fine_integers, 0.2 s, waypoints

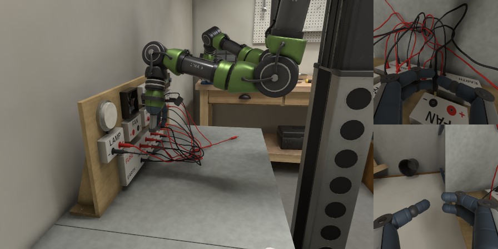R 384 -461 1042, 21 0 -98, -1 100 0, 20, tips 0 -19 130, 12 18 131, -12 18 131. L 464 124 969, 5 -34 -94, 2 94 -34, 4, tips 0 10 127, 12 -10 129, -12 -11 130. Base. Camera 225 874 1252, 18 -93 -33, -98 -18 -2
38401,-46096,104226,-83,29332,49,1964,0,-1879,12951,1152,1784,13078,-1151,1807,13065,46370,12388,96900,194,30448,-5309,375,0,1034,12660,1152,-1011,12919,-1151,-1090,13007,0,0,0

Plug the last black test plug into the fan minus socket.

38404,-46108,104219,-82,29328,49,1974,0,-1891,12959,1152,1781,13087,-1151,1766,13063,47874,12043,96043,617,30400,-5391,0,0,254,12221,1151,-367,12634,-1152,-322,12621,-8,-1,0
